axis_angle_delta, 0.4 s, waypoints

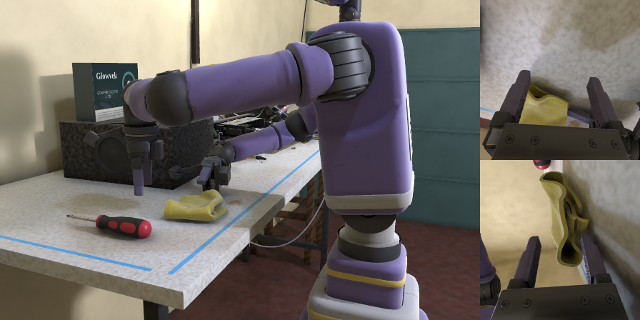R 341 54 35, -20 95 -26, 5 -25 -97, 45. L 440 126 59, 0 0 -100, 38 -93 0, 65. Camera -61 814 298, 38 -90 -22, -92 -39 0

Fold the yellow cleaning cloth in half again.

right position: -0.2 1.0 0.0
left position: 0.0 0.0 0.0
